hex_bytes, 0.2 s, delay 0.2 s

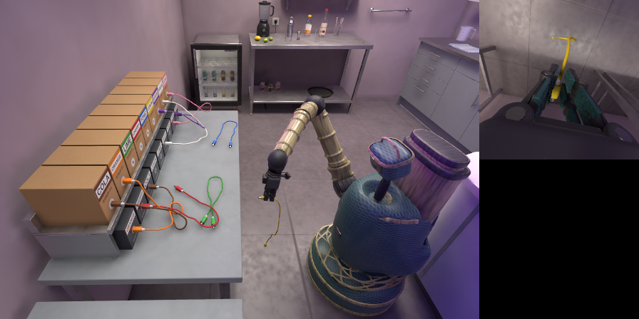R 153 921 898, -9 100 0, -4 0 -100, 15. Base. Camera 1637, 0 61 79, 100 -1 0

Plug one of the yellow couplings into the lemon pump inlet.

7BF8315EC80480E7FBFFF800800800
